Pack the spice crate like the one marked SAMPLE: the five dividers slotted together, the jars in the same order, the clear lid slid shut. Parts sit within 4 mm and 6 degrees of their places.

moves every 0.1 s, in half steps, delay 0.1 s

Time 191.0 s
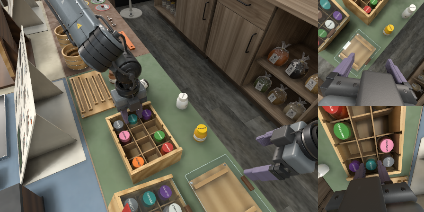C550 R478632344501600501413501451038e426532388 L560615299465591522553500585094e631535336

R501462516494478498500
R500482520492472497500
R503494522492468494500
R503498522493466492500
R502500524493468492500
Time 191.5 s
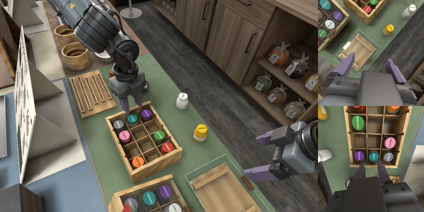C550 R479626348505600496426501432038e420528392 L560615299465591522553500585094e631535336

R500498523493468492500
R502498524495468491500
R503498522495468491500e477482520
R502500524495468491500
R503500522496468489500
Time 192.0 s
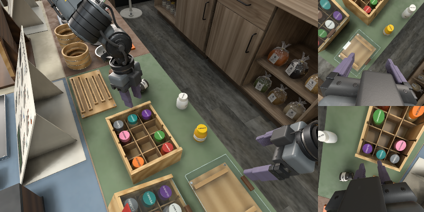C550 R480626354514599493451501413038e414525399 L560615299465591522553500585094e631535336

R503500525496468489500
R504498524496468489500
R503498525496468489500
R503498525497468490500
R503498525499468489500
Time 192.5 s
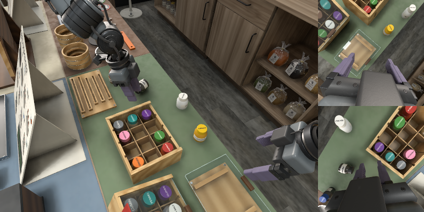C550 R481626361526597495480501402038e409521404 L560615299465591522553500585094e631535336

R502498524499468489500
R499498527500468490500
R501498528501468488500
R502498527501466488500e496490492
R500496526503468490500
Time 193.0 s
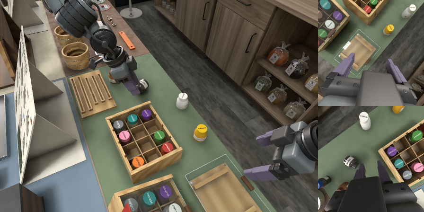C550 R482625369536593505511501401038e407519406 L560615299465591522553500585094e631535336

R500496526503468490500
R499498530503468490500
R501502528503468490500
R501504528505468491500
R499508527506468489500
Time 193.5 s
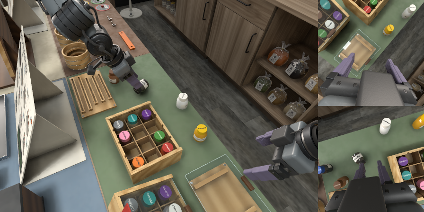C550 R483625377541589521544501410038e408518402 L560615299465591522553500585094e631535336

R498512526509468489500
R499514524509468489500
R500520523510470487500
R500532523513472487500
R501542521513472487500
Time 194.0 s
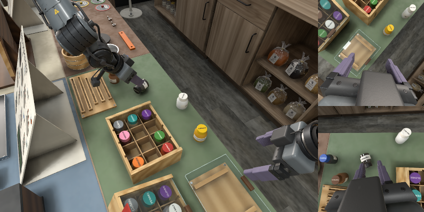C550 R483629384543582539566501425038e412521396 L560615299465591522553500585094e631535336

R501542518513476487500
R499538514513480490500
R497530510511484493500
R497520508506488495500
R498510503
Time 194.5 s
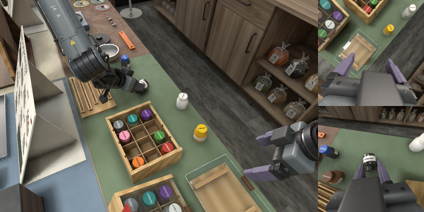C550 R483639388541572556580501441038e426530384 L560615299465591522553500585094e631535336

R499504502
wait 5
R500500500500500500524
hold
hold
hold
hold
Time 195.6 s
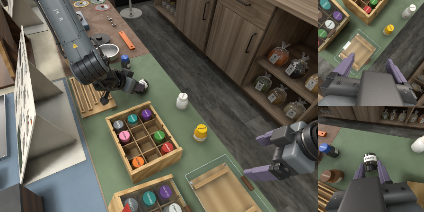C550 R483640388541572557581501441038e427530384 L560615299465591522553500585094e631535336

hold
hold
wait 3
R500502503
R501504506500502500500
R499508507
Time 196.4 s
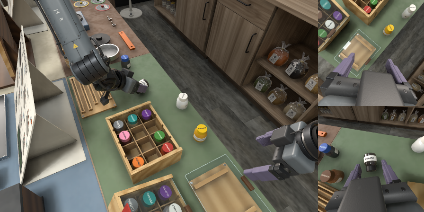C550 R483640389541572557581501441062e427530384 L560615299465591522553500585094e631535336

R502508507
R505508506
R505508506
R504508505
R504508505
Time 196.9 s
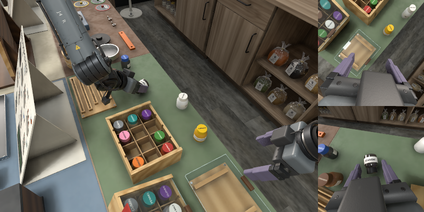C550 R484642391541572556580501440062e428531385 L560615299465591522553500585094e631535336

R504508508
R505508509
R505508506
R504508505
R504508505
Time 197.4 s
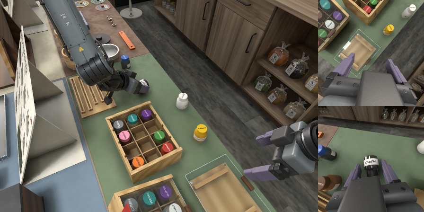C550 R485645393541572556580501440062e429533386 L560615299465591522553500585094e631535336

R505508506
R506508505
R505506506
R505506506
R504506505
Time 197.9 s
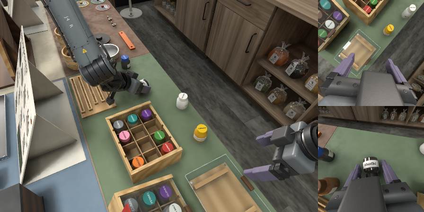C550 R486647394541572556580501440062e430535386 L560615299465591522553500585094e631535336

R503504502
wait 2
R500500500500500500460
R500500500500500500460
R500500500500500500460
hold
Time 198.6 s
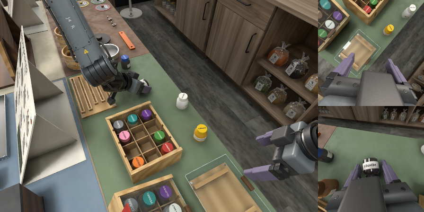C550 R487647395541572556580501440062e431535387 L560615299465591522553500585094e631535336

R500500500500500500460
R500500500500500500490
R500500500500500500490
R500500500500500500490
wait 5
R500496500497500500500
R498490499496500502500
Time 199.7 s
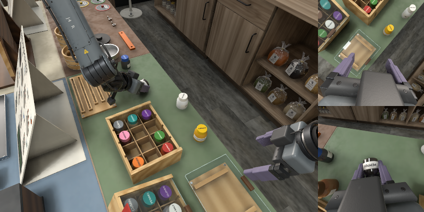C550 R487647395541572556580501440043e431535387 L560615299465591522553500585094e631535336

R498484499494500505500e478480503
R498482499491500505500
R497484498485500509500
R496488495481500515500
R495490494479500517500
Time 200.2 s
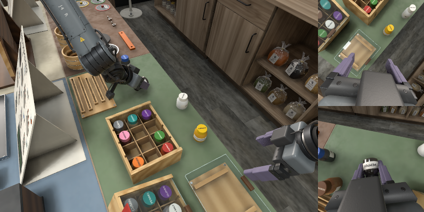C550 R486643394534581547580500440043e423530390 L560615299465591522553500585094e631535336

R495494494478500516500
R495498494478500516500
R495498494477502517500
R496498492477502517500
R495498494478500516500
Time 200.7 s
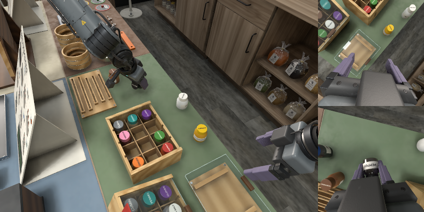C550 R485642392522593530580500440043e418527394 L560615299465591522553500585094e631535336

R495498494479500517500
R495500494478500518500
R496500492477500517500
R495500494477500517500
R493500492477500517500
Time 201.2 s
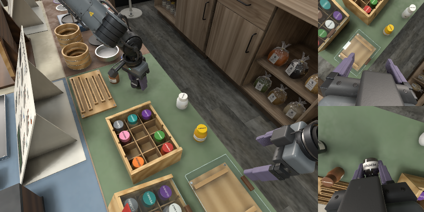C550 R484642390506599509580501440043e417527397 L560615299465591522553500585094e631535336

R495500491478500516500
R493500492478500516500
R493498492477500517500e509508495
R493498492477500517500
R496498489477500517500
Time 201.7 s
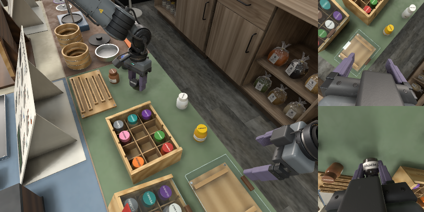C550 R482642389490599487580500439043e418529398 L560615299465591522553500585094e631535336

R496498492479500517500
R496498495479500517500
R495500494477500517500
R495500494477500517500
R495500491477500517500
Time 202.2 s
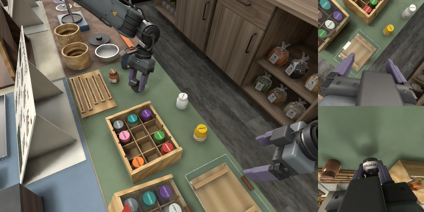C550 R481642387474591467579501439042e425532390 L560615299465591522553500585094e631535336

R493500492478500518500e559518460
R495502494478500518500
R499504492478500516500
R497508498481500515500
R500510497485500513500
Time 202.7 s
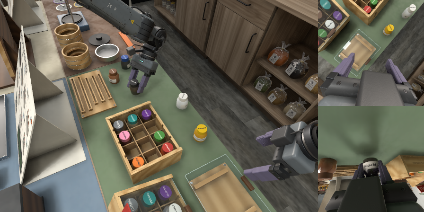C550 R480643385461577449580500439042e440538381 L560615299465591522553500585094e631534336

R498510499488502509500
R498508499491500505500
R500506500
R500502500
hold
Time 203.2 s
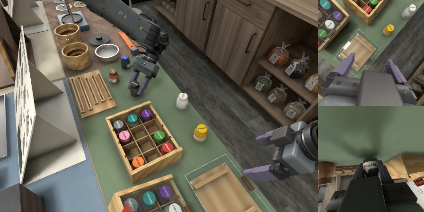C550 R479645384456569443579500439042e447543383 L560615299465591522553500585094e631534336

hold
hold
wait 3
R502504501
R502506501
R500506500
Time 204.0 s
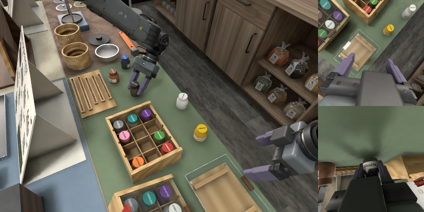C550 R479646384456570443579500439042e447543383 L560615299465591522553500585094e631534336

R500506500
R500504500
R502504501
R500504500
R500504500
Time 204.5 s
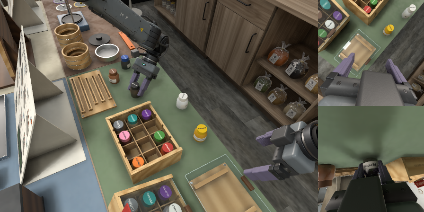C550 R480647385456570443579500439042e448544383 L560615299465591522553500585094e631534336

hold
R500504500
R500504500
R500504500
R500500500
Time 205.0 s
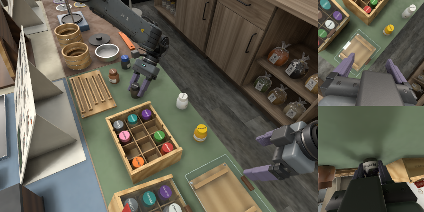C550 R479648384456569443579500439042e449544383 L560615299465591522553500585094e631534336

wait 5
R500500500500500500514
R500500500500500500512
hold
hold
hold
hold
